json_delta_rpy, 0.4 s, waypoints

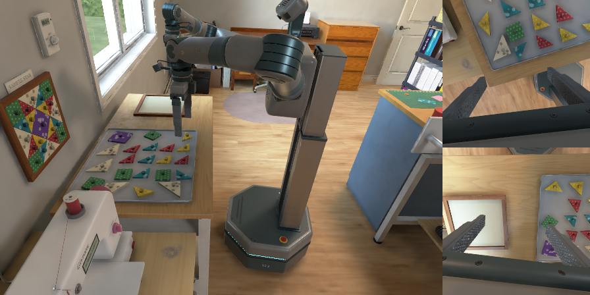R 610 -57 1155, 0 0 -100, 0 100 0, 128. L 440 436 1118, 0 0 -100, 0 -100 0, 128. Base. Camera 212 1265 1594, 8 -82 -56, -99 -13 5

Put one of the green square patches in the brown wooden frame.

{"right": {"position": {"x": -0.5, "y": -0.5, "z": 0.2}}, "left": {"position": {"x": -0.5, "y": -0.6, "z": 0.0}}, "base": {"forward": 0.8, "left": 0.5, "turn_left": 0.8}}
